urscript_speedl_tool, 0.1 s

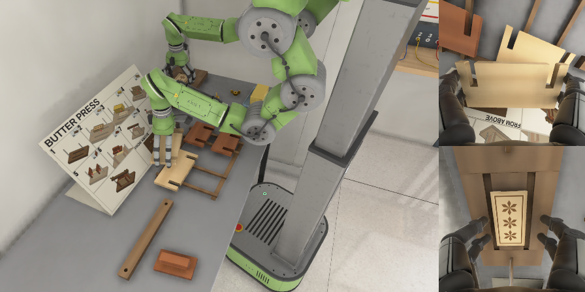R -177 764 1104, -1 100 1, 94 2 -35, 87, tips 18 -47 146, 18 56 146, -18 55 146, -18 -47 147. L -172 738 680, 0 100 0, -7 0 -100, 126, tips 18 87 138, 18 -88 138, -18 -88 138, -18 87 137. Base. Camera 819, 0 74 68, 100 0 0

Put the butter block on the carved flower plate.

speedl(in_tool([0.002, 0.071, -0.075, 0.00, 0.00, 0.00]), a=5) # right
rq_move(95) # right
set_thumb([0.000, 0.000, 0.000]) # right
set_index([0.000, -0.017, -0.003]) # right
set_middle([0.000, -0.010, 0.001]) # right
set_ring([0.000, 0.000, 0.000]) # right
speedl(in_tool([0.000, 0.000, 0.000, 0.00, 0.00, 0.00]), a=5) # left
rq_move(0) # left
set_thumb([0.000, 0.000, 0.000]) # left
set_index([0.000, 0.000, 0.000]) # left
set_middle([0.000, 0.000, 0.000]) # left
set_ring([0.000, 0.000, 0.000]) # left
set_base([0.000, 0.000, 0.00])
